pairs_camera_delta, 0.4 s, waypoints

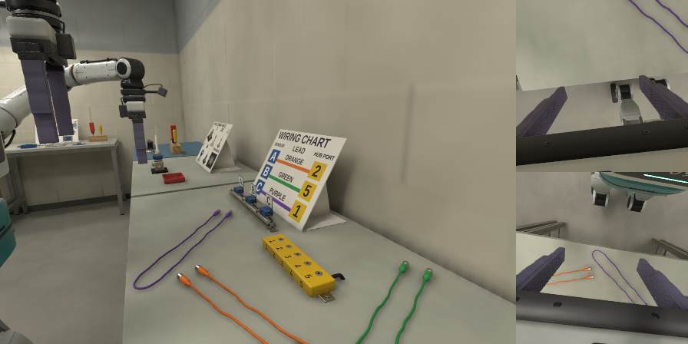R -349 -70 491, 3 97 23, -41 -20 89, 128. L -367 -50 885, 3 97 23, 42 20 -89, 128. Base. Camera 363, -2 -97 -23

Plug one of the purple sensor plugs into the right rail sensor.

R: position x=+1 y=+0 z=+1 rotation rx=-0.2 ry=+0.0 rz=+0.1 | L: position x=+0 y=+1 z=+2 rotation rx=-0.2 ry=+0.0 rz=+0.1 | base forward=+71 left=+7 turn_left=+11.4
